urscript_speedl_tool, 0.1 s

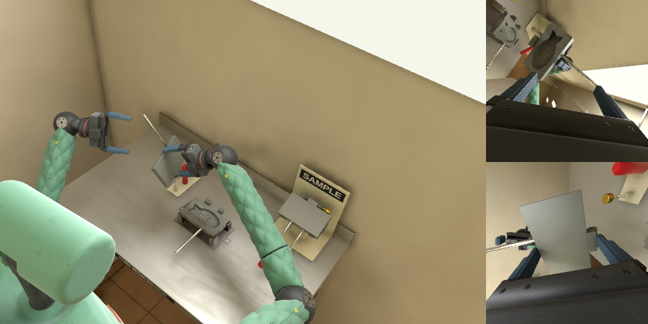R -133 1103 1034, -81 49 31, 49 87 -10, 107. L -299 1028 1074, 99 0 -16, 7 -92 39, 110. Camera 1348, 7 72 69, 100 -10 0

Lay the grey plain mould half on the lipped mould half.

speedl(in_tool([-0.057, 0.125, -0.024, -0.69, -0.13, -0.87]), a=5) # right
rq_move(31) # right
speedl(in_tool([0.000, 0.000, 0.000, 0.00, 0.00, 0.00]), a=5) # left
rq_move(0) # left
